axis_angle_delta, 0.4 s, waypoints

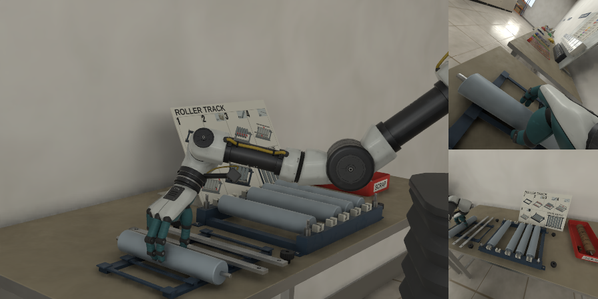R 614 -134 43, 2 4 -100, 53 85 4, 58, tips 15 10 124, 23 83 125, 6 83 125, -10 40 66, -21 39 60. Base. Camera 378 1199 532, 10 -98 -19, -99 -11 5

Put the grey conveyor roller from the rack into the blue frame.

position: 0.0 0.0 0.0; rotation: -0.14 -0.06 0.99 0.5; gripper: 4.1; thumb: 0.0 0.8 0.0; index: 0.0 -0.9 0.0; middle: 0.0 -0.9 0.0; ring: 0.0 0.0 0.0; little: 0.1 0.0 -0.1
base: 0.1 0.1 0.0
